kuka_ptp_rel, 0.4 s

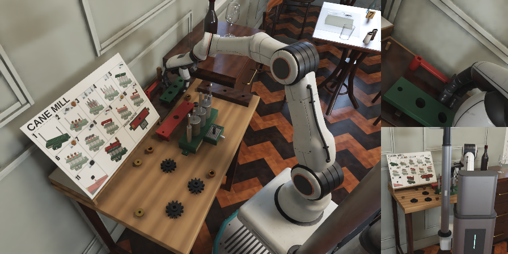R joints 7 29 85 27 41 -69, 785 11 34, 8 4 -100, 90 43 9, 61, tips 21 26 176, 34 108 178, 9 108 178, -14 57 94, -30 56 85. Torso joints 379. Camera -29 578 792, 53 -43 -73, -63 -78 0

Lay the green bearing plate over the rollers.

PTP_REL {A1 0.13, A2 0.03, A3 0.05, A4 0.42, A5 0.08, A6 0.18}
GRIP(48.5)
SET_thumb({thumb_x -0.3, thumb_y 6.8, thumb_z 0.1})
SET_index({index_x 0.1, index_y -8.4, index_z 0.7})
SET_middle({middle_x 0.0, middle_y -6.7, middle_z 0.7})
